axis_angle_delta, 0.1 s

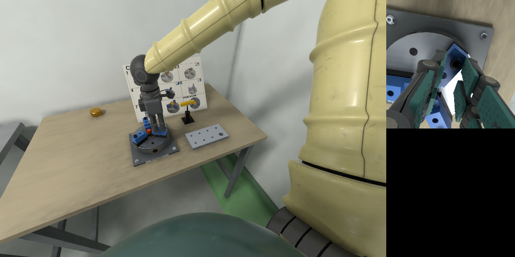R 582 -48 124, 0 0 -100, -100 7 0, 21. Base. Head -21 44. Camera 127 -30 523, 67 -26 -69, -36 -93 0

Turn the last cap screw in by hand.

position: -0.8 -0.2 -0.1; rotation: 0.01 0.02 1.00 29.0
base: 0.0 0.0 0.0
head: 0.1 0.0
